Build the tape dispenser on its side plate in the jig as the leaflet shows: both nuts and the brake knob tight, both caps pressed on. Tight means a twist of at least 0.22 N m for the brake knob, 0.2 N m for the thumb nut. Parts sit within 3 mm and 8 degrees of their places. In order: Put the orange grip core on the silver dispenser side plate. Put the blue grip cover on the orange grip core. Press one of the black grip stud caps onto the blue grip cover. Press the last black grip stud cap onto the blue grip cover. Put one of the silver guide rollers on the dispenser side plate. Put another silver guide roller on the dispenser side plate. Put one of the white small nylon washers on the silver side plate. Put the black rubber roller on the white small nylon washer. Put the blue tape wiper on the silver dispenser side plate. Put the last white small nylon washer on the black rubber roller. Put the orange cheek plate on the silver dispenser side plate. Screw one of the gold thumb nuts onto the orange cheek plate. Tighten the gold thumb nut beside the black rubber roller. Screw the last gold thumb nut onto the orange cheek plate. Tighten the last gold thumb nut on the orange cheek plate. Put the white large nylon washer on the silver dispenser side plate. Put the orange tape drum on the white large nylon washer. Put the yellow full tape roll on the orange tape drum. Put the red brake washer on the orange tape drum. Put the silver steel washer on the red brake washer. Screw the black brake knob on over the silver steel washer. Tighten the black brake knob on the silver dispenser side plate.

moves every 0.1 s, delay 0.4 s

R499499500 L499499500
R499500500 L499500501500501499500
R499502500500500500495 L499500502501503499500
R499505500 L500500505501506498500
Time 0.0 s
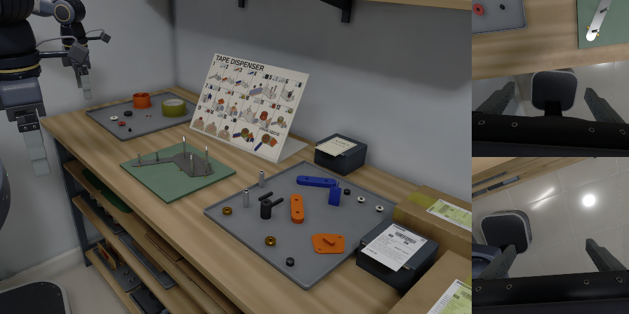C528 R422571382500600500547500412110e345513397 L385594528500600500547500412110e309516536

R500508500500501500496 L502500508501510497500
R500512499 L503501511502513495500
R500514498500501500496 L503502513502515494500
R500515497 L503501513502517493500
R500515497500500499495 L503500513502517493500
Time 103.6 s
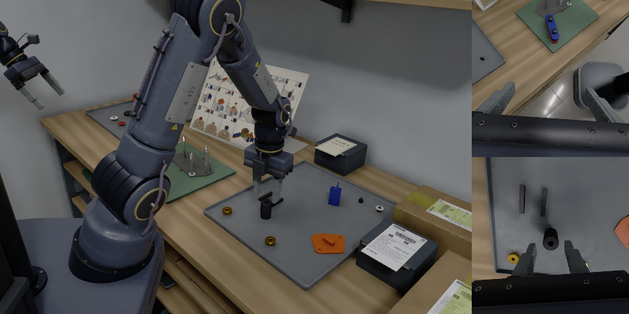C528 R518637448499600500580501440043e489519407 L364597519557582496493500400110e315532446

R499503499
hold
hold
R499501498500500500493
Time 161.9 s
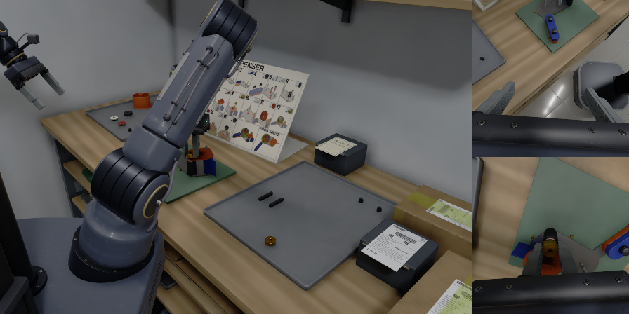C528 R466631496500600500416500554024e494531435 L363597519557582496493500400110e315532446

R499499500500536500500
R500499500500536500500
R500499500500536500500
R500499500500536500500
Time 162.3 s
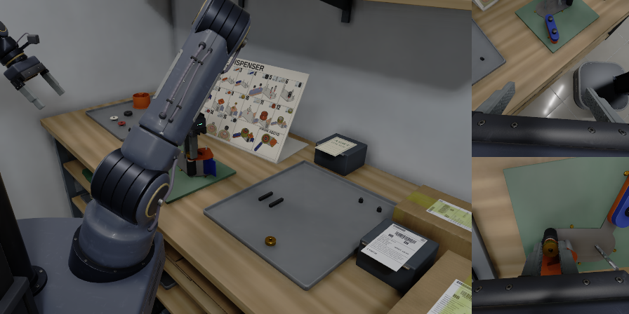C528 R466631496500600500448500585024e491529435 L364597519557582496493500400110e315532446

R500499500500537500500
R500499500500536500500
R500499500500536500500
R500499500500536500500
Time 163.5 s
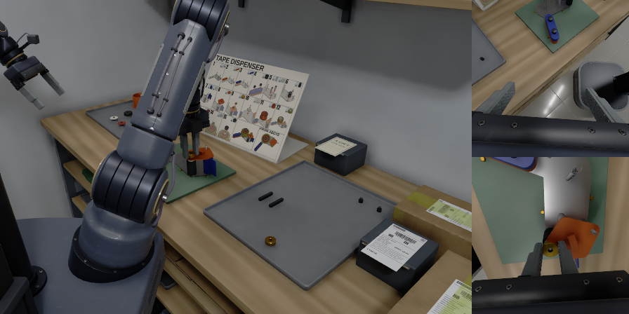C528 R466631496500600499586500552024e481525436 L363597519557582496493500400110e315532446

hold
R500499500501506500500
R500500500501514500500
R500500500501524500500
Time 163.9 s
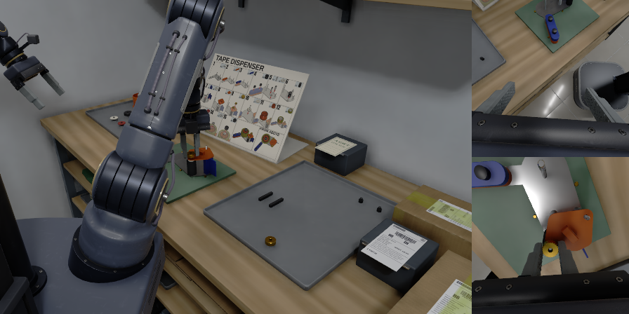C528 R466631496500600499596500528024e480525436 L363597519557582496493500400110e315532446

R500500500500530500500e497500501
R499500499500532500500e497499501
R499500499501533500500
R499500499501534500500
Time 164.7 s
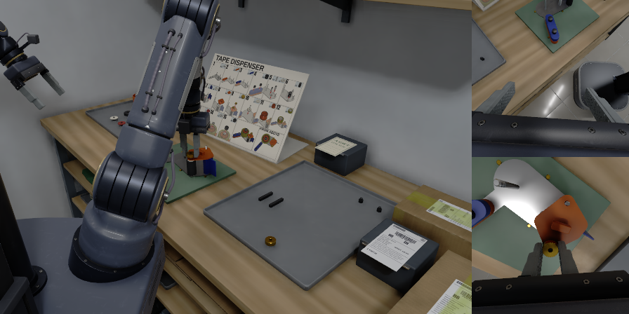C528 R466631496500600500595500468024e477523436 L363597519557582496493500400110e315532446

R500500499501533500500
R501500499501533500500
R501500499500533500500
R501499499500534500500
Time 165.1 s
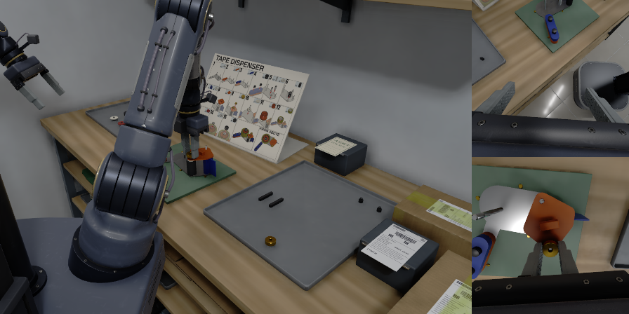C528 R466631496500600500564500423024e474522437 L363597519557582496493500400110e315532446

R501499499500534500500
R500499499500534500500
R500499499500533500500
R500499499500534500500
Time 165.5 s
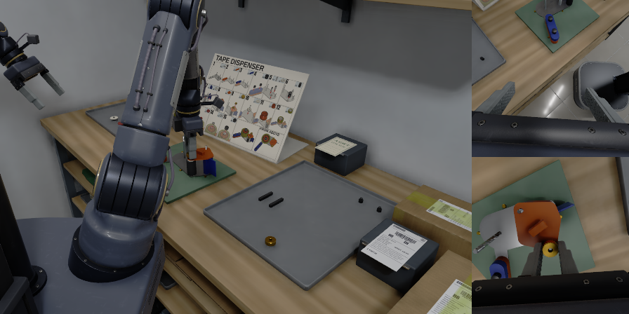C528 R466631496500600500521500402024e470521437 L363597519557582496493500400110e315532446

R500500499500533500500
R500500499500534500500
R500500499500534500500
R500500498500534500500
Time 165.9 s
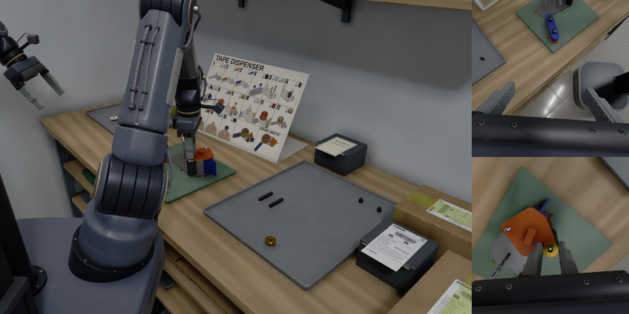C528 R467631496500600500478500402024e466521437 L363597519557582496493500400110e315532446

R500500498500532500500
R500500499500526500500
R500501499500520500500
R500501499500511500500
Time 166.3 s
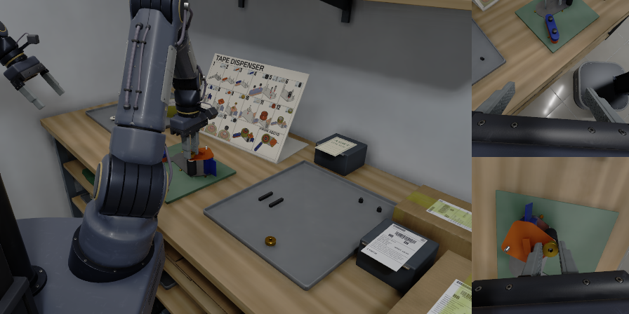C528 R466631496500600500434500424024e462520438 L363597519557582496493500400110e315532446

hold
hold
R500501499500499500514
R500501499500499500509
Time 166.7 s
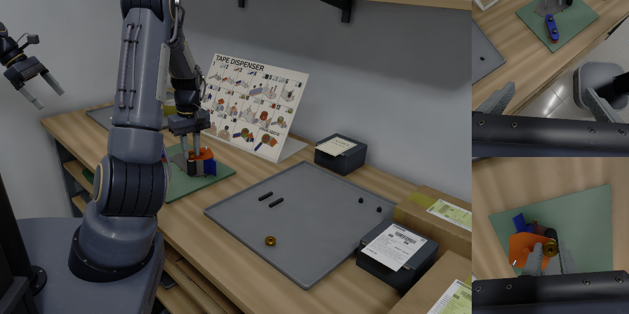C528 R466631496500600500412500452024e459520438 L363597519557582496493500400110e315532446

hold
hold
hold
hold
R500499499500499500500
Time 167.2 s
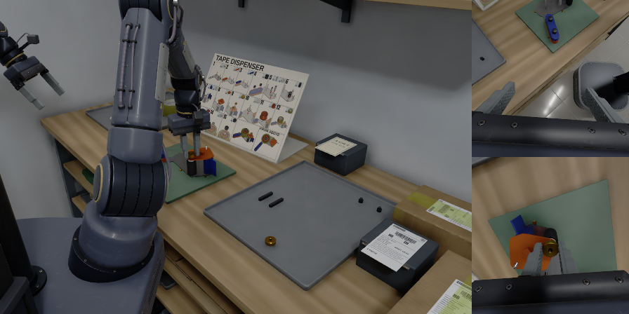C528 R466632496500600500412500453031e459520438 L363597519557582496493500400110e315532446

R500496499500496500500
R499494500500489500500
R499494500500476500500
R499497500500463500500
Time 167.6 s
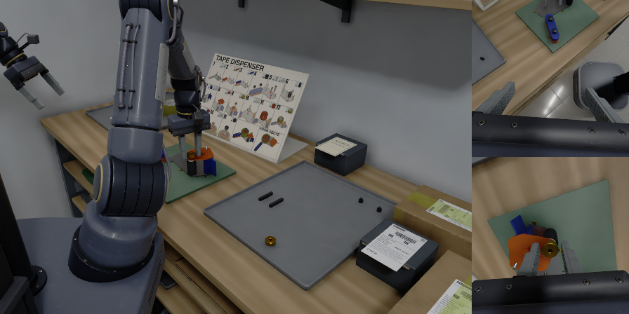C528 R466632496500600500412500452033e459520438 L363597519557582496493500400110e315532446

R500499500500453500500
R500500499500448500500e519503499
R501500499500445500500
R501499498500445500500
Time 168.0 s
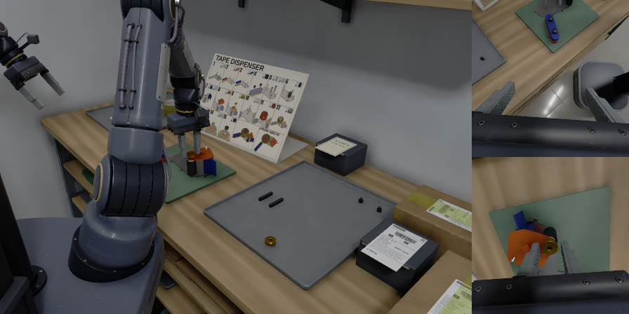C528 R466630496500600500432500427033e461520437 L363597519557582496493500400110e315532446

R500499499500445500500
R500499499500445500500
R501499499500445500500
R501499499500446501500
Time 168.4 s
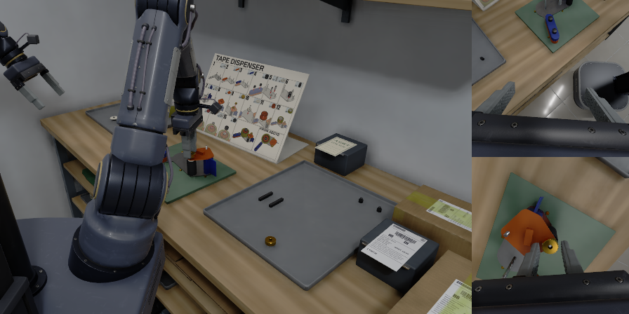C528 R466630496500600500492500400033e469521436 L363597519557582496493500400110e315532446

R500499498500445501500
R500499499500444500500
R500500498500444500500
R500500498500446500500
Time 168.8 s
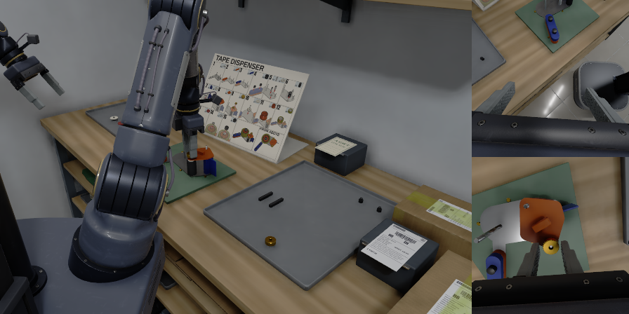C528 R466630496500600500572500431033e474522435 L363597519557582496493500400110e315532446

R500500499500446500500
R500500500500446500500
R500500500500446500500
R500499499500444500500
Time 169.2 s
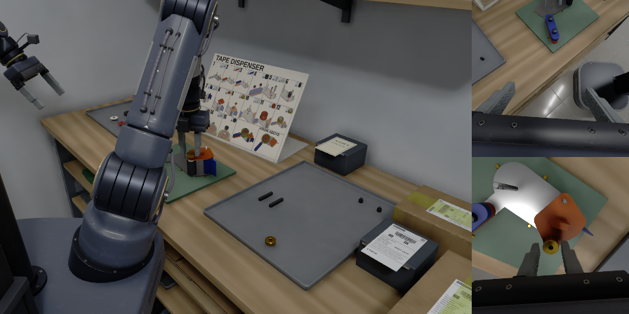C528 R466630496500600500600500494033e479523435 L363597519557582496493500400110e315532446

R500499499500445500500
R500499499500446500500
R500499500501445500500
R500499499500445500500
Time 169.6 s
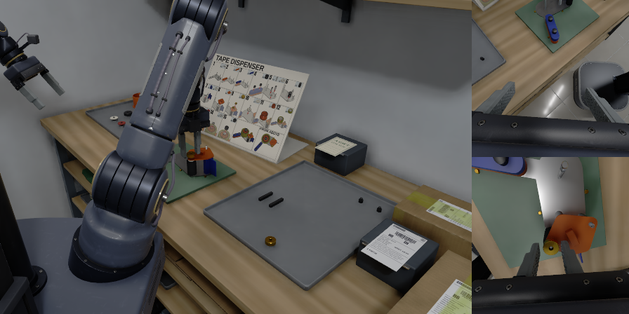C528 R466630496500600499567501574033e483525435 L363597519557582496493500400110e315532446

R500500499500444500500
R500500499500446500500
R500500499500445500500
R500500499500446500500e514509501
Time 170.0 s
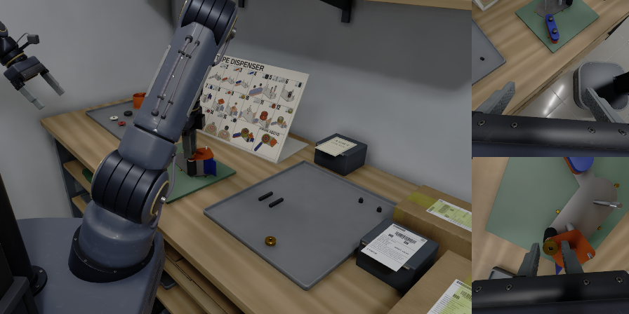C528 R466630496500600500505500600033e488527435 L363597519557582496493500400110e315532446

R500501499500450500500
R501502499500455501500
R501502499500469501500
R501502499500482500500
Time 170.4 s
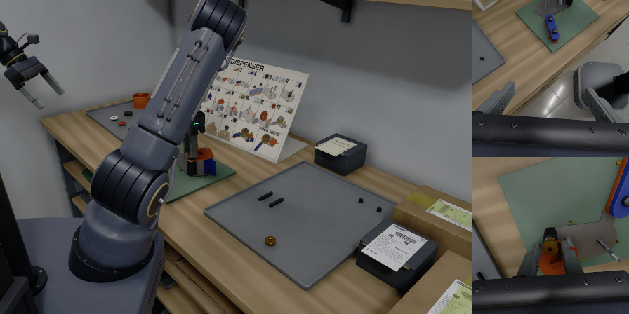C528 R466630496501600500426501567033e492530435 L363597519557582496493500400110e315532446

hold
R499500499500498500479
hold
hold
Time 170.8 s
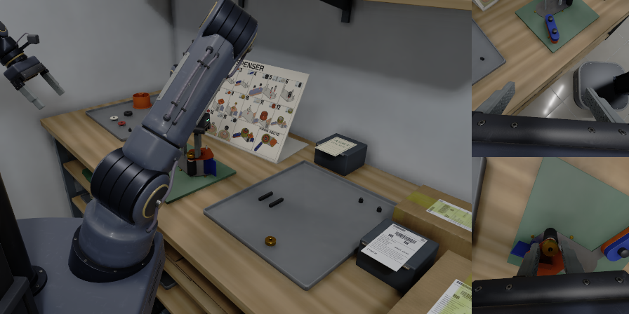C528 R466631496500600500403500525033e496533435 L363597519557582496493500400110e315532446

hold
hold
hold
hold
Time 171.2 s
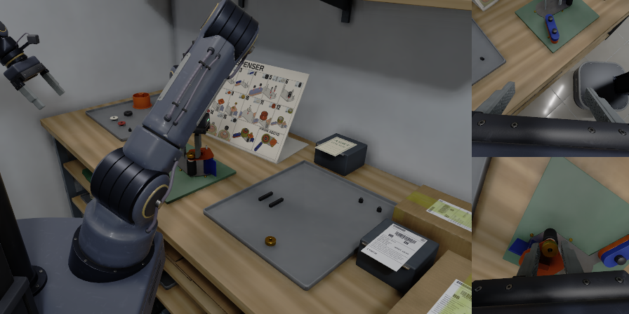C528 R466631496500600499403500524025e496533435 L363597519557582496493500400110e315532446

hold
R500499499501508500500
R500499499501518500500
R500499499500530500500
R499499500500538500500
R500499500500542500500
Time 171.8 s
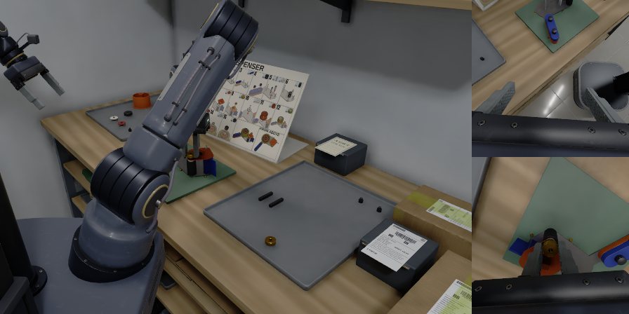C528 R466631496500600500403500525024e495533435 L363597519557582496493500400110e315532446

R500499499500543500500
R500499499500543500500
R500499499500542500500
R500500498500543500500
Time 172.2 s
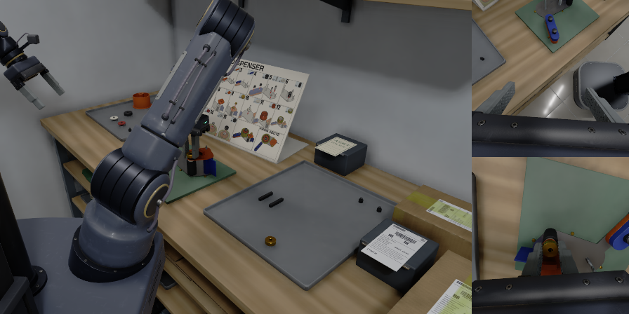C528 R466631496500600500423500564024e492531435 L363597519557582496493500400110e315532446

R500500498500543500500
R500500498500543500500
R500500498500543500500
R500500498500542500500
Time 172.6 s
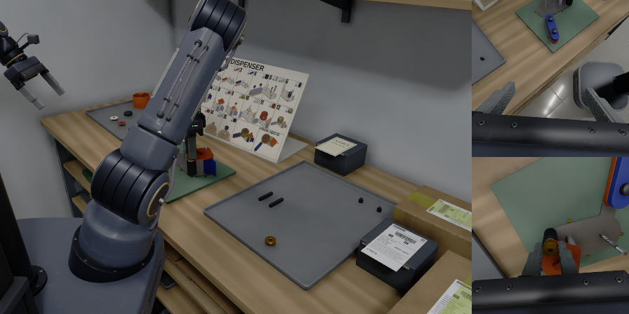C528 R466631496500600500482500598024e489528435 L363597519557582496493500400110e315532446

R500500499500543500500
R500500499500542500500
R500500499500543500500
R500500499500544500500
